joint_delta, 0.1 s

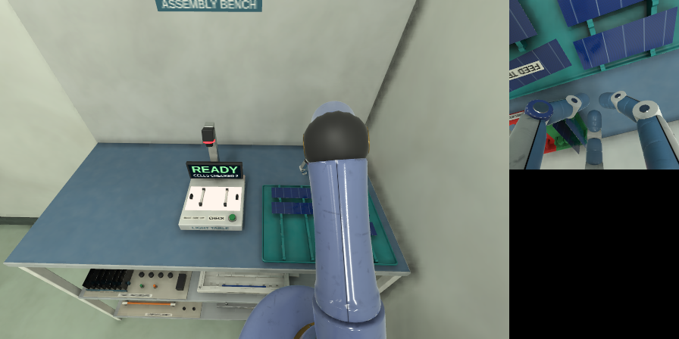R joints -11 38 -27 92 29 43 -70, 618 -64 111, 23 2 -97, 73 66 18, 14, tips 0 -15 146, 13 8 147, -13 8 147. Torso joints 571. Base. Head 0 46. Camera 21 151 737, 70 0 -72, 0 -100 0

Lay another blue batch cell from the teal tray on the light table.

R388413456680525365658501t500500500i501500500m499500500 B500500500
